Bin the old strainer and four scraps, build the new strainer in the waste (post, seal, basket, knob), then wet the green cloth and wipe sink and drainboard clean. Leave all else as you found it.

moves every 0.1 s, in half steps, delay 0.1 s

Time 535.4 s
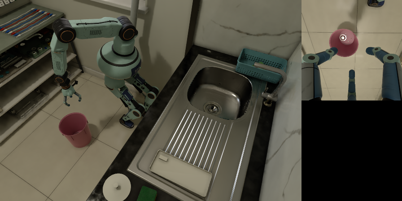C551 R346789491500600500554500416080t500452646i542524646m459524646e381646493

B445501504
B452501503
B463502502
B475501502
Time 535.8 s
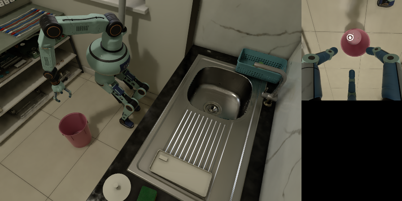C551 R326790500500600500555500417080t500452646i542524646m459524646e360646504

B488500501
hold
hold
hold
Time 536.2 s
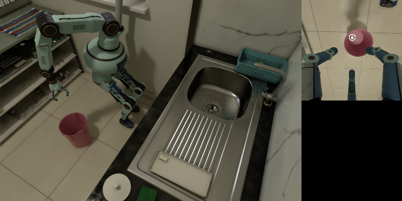C551 R322789502500600500555500417080t500452646i542524646m459524646e354646507

hold
hold
hold
hold
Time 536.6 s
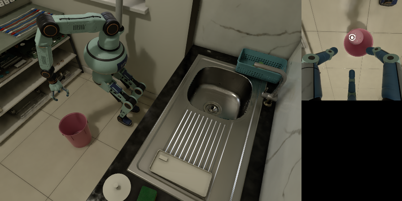C551 R322789502500600500555500417080t500452646i542524646m459524646e354646507

R500504500
R498514501e500514500
R498528501e502528499
R500540500e502540496
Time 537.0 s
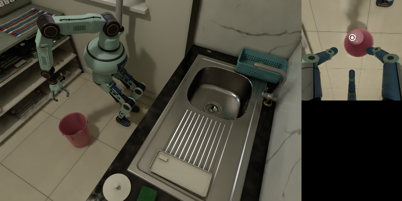C551 R322792502500600501555501417080t500452646i542524646m459524646e354647507

R500550500e501548494
R500548500e502548496
R500546500e504546495
R502542499e507544496
